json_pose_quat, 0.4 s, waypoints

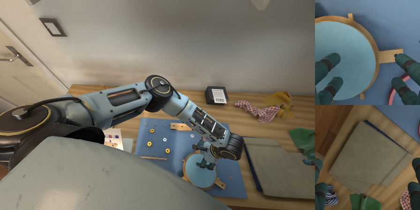R 378 -440 282, 0 0 -100, 50 87 1, 112, tips 19 -66 131, 19 66 131, -19 66 131, -19 -66 131. L 312 -108 83, -2 12 -99, 95 30 2, 70, tips 19 43 131, 19 -43 131, -19 -43 131, -19 42 131. Base. Head 29 57. Camera 114 30 709, 47 26 -84, 48 -88 0
{"right": {"position": [0.378, -0.440, 0.282], "rotation": [0.001, 0.257, 0.966, 0.003], "gripper": 0.112, "thumb": [0.019, -0.066, 0.131], "index": [0.019, 0.066, 0.131], "middle": [-0.019, 0.066, 0.131], "ring": [-0.019, -0.066, 0.131]}, "left": {"position": [0.312, -0.108, 0.083], "rotation": [0.044, -0.589, -0.806, -0.043], "gripper": 0.070, "thumb": [0.019, 0.043, 0.131], "index": [0.019, -0.043, 0.131], "middle": [-0.019, -0.043, 0.131], "ring": [-0.019, 0.042, 0.131]}, "base": [0.000, 0.000, 0.000], "head": [0.500, 1.000]}

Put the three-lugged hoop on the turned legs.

{"right": {"rotation": [0.001, 0.256, 0.967, 0.003]}, "left": {"position": [0.323, -0.103, 0.080], "rotation": [0.041, -0.707, -0.702, -0.080], "gripper": 0.062, "thumb": [0.019, 0.039, 0.131], "index": [0.019, -0.038, 0.131], "middle": [-0.019, -0.038, 0.131], "ring": [-0.019, 0.037, 0.131]}, "head": [0.499, 0.998]}
